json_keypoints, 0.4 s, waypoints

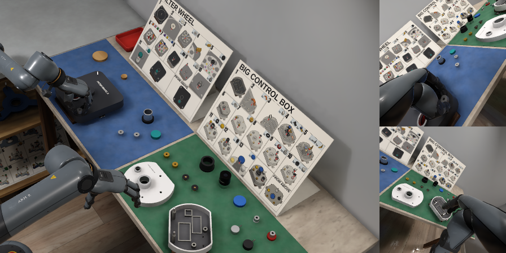R 465 -317 1073, 0 0 -100, 100 0 0, 96, tips 17 -13 122, 29 106 123, 6 107 125, -18 107 121. L 479 183 929, -1 0 -100, -100 5 1, 12, tips 17 -33 123, 25 -63 124, 6 -59 125, -13 -40 59. Base. Camera 291 -1117 2180, 30 64 -71, 93 -35 8
{"right": {"points": [465.1, -317.2, 1193.3, 407.1, -317.1, 1073.4, 523.1, -317.1, 1073.3], "thumb": [16.8, -12.6, 122.0], "index": [29.1, 106.0, 123.5], "middle": [5.6, 106.9, 124.6], "ring": [-18.0, 106.8, 121.1]}, "left": {"points": [480.2, 182.6, 1048.8, 463.5, 183.9, 928.9, 495.0, 182.5, 928.7], "thumb": [16.7, -33.1, 122.9], "index": [24.9, -62.8, 124.5], "middle": [5.6, -59.4, 124.6], "ring": [-13.3, -40.2, 59.4]}, "base": [0.0, 0.0, 0.000]}

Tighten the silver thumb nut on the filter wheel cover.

{"right": {"points": [464.9, -317.7, 1193.5, 406.9, -317.7, 1073.5, 522.9, -317.6, 1073.5]}, "left": {"points": [478.9, 182.5, 1048.6, 471.0, 189.8, 928.7, 485.2, 175.7, 928.6], "thumb": [17.5, -43.9, 119.5], "index": [24.9, -57.5, 123.0], "middle": [5.6, -54.2, 122.0], "ring": [-13.2, -41.2, 57.1]}, "base": [-0.2, 0.0, 0.000]}
